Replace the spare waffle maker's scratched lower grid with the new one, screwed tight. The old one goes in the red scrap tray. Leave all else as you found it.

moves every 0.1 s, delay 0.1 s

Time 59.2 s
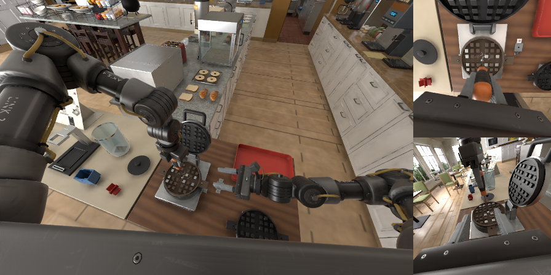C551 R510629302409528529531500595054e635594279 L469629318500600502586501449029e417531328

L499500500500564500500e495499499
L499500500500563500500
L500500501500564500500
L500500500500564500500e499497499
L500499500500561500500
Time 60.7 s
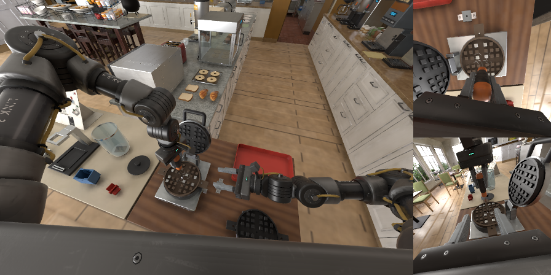C551 R510629302409528529531500595054e635594279 L469631318502600500447501415029e415532328

L500501500500440500500
L500501499500440500500
L500501499500440500500
L500501500500440500500e505500501
L500501500500440500500
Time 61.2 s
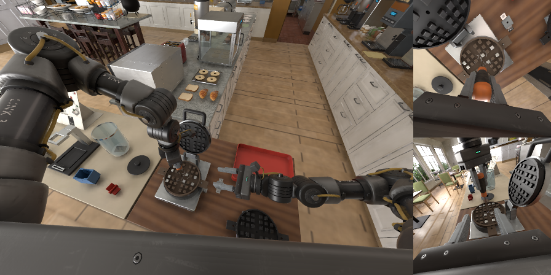C551 R510628302409528529531500595054e635594279 L469631318501600502534501406029e416533328

L500501500500440500500
L500501500501440500500
L500501500500441500500e504501501
L500501500500440500500
L500501500500440500500
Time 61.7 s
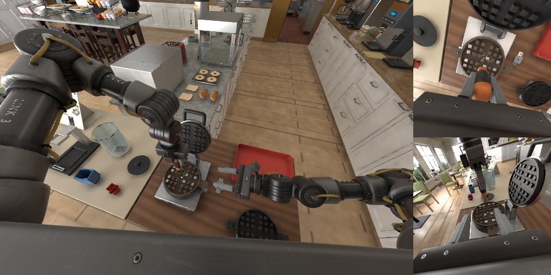C551 R510629302409528529531500595054e635594279 L469631318499600502599501489029e418534329

L500501500500440500500
L500501501500440500500e503501500
L500501501500440500500
L500501500500439500500
L500501500500440500500
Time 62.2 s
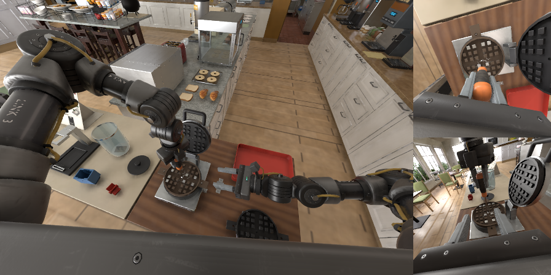C551 R510629302409528529531500595054e635594279 L470631318498600500569501573029e419534329

L500501501500440500500e498503500
L499501501500441500500
L499501500500440500500
L499501500500440500500
L499501500500440500500e497503499
